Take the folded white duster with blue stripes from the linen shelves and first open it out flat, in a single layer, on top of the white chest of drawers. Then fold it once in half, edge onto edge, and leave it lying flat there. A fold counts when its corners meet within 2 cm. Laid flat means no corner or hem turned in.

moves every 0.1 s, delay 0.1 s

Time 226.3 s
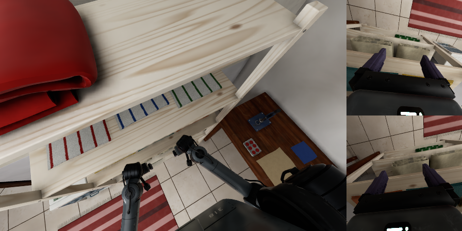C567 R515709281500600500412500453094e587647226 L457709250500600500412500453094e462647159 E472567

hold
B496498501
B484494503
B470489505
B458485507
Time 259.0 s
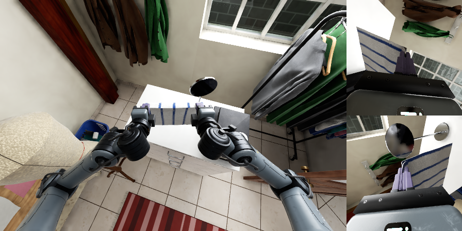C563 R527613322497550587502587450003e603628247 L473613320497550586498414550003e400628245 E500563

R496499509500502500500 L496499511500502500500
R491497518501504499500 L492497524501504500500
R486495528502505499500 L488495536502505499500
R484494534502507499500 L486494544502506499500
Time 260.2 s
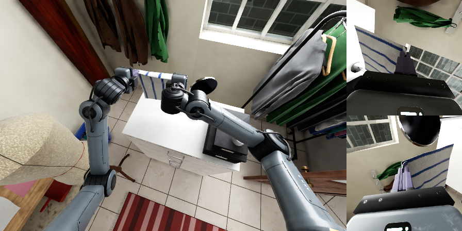C563 R510608357521545587493589456003e579606278 L457608366519545587507411545003e432636251 E500563

R484494535502507499500 L485492547503507500500
R486494536502507499500 L486491548503507500500
R489492539502506499500 L489490549502506499500
R492490542502505500500 L494488550503505499500
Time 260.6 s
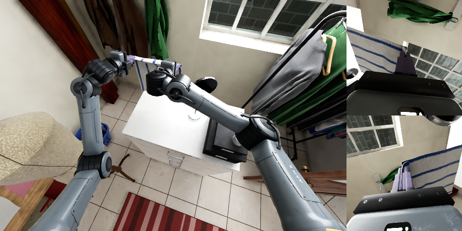C563 R503605373532541585490591460003e565594285 L450606387529542586511409541003e428624265 E500563

R499489544502503500500 L501486549503502499500
R506487544503500499500 L506485547503500499500
R509488538503499499500 L509486538503500499500
R508492528 L508489528
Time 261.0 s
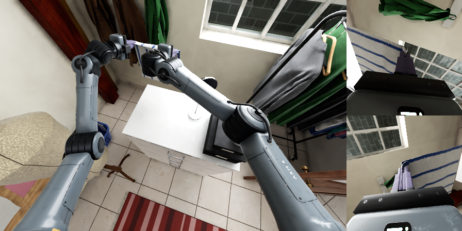C563 R503599394537537585489593465003e549580288 L451600411534538586511407536003e428602280 E500563

R504497514 L504494515501499500500
hold
R500502500 L500500500
hold
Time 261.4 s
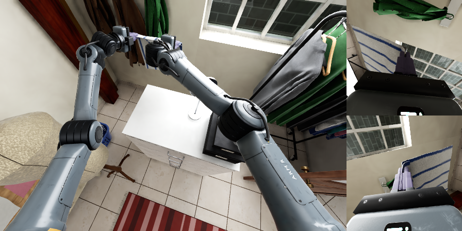C563 R504597400537537586489593465003e547578288 L452598416534537587511407535003e429597282 E500563

L500498500501500500500
hold
hold
R500501500501500500500 L500500501
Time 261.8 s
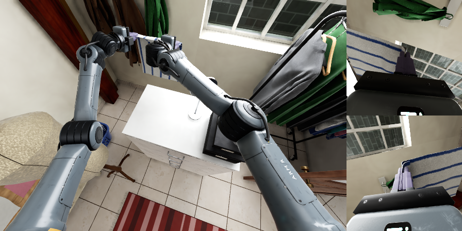C563 R504598400536537586489593465003e547578288 L452598416534536587511407534003e429597282 E500563

R500505500e500505500 L500505501e503505500
R500511500e499511500 L500511500e503512500
R500518500e499517500 L500519499e501518500
R500523500e500520500 L500522500e499520500
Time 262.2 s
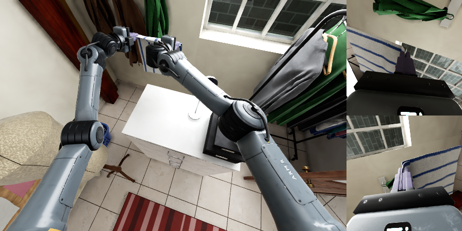C563 R504598400536536586489593466003e547579288 L452598416534536587510407534003e430597282 E500563

R500524500e500522500 L500524500e499521500
R500521500e500521500 L500521500e500520500
R500518500e500519500 L500518500e500519500
R500518500e500518500 L500518500e500519500
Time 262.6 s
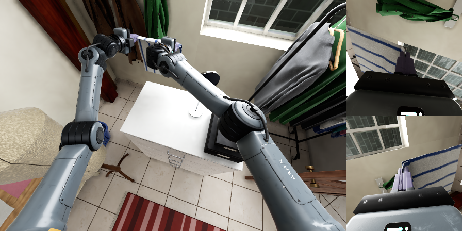C563 R504599400536536586489593466003e547579288 L452600416534536587511407534003e430598282 E500563

R500519500e500519500 L500519500e500519500
R500518500e500519500 L500518500e500519500
R500519500e500519500 L500518500e500519500
R500519500e500519500 L500519500e500519500
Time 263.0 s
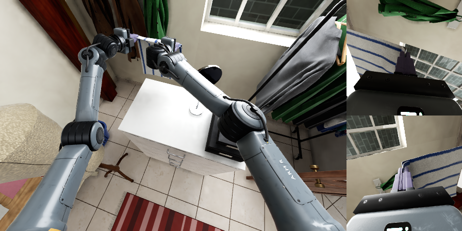C563 R504599400536536586489593466003e547580288 L452599416534536587511407534003e430599282 E500563

R500519500e500519500 L500519500e500519500
R500519500e500519500 L500519500e500519500
R500518500e500518500 L500518500e500518500
R500517500e500517500 L500517500e500517500
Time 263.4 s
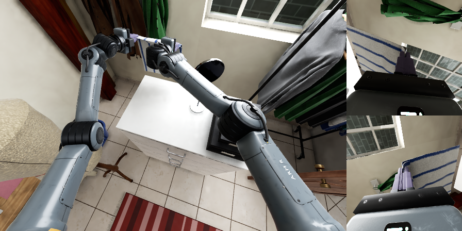C563 R504599400536536586489593466003e547579288 L452599416534536587511407534003e430598282 E500563

R500516500e500517500 L500516500e500517501
R500512500e500516501 L500513500e500516501
R500506500e500510501 L500506500e500511501
Le501504501
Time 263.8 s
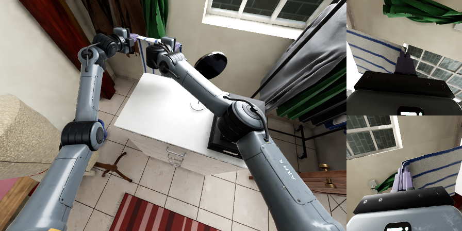C563 R504598400536536586489593466003e547579288 L452598416534536587511407535003e430598282 E500563

hold
hold
hold
hold
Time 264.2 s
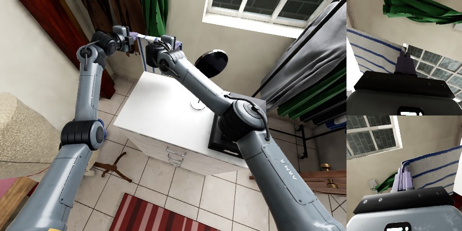C563 R504597400536536586489593466003e547578288 L452597416534536587511407534003e430597282 E500563

hold
hold
hold
hold
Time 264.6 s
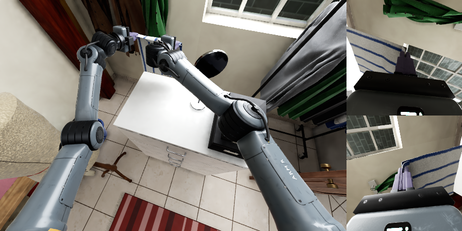C563 R504598400536536586489593466003e547578288 L452597416534536587511407534003e430597282 E500563

hold
hold
hold
hold
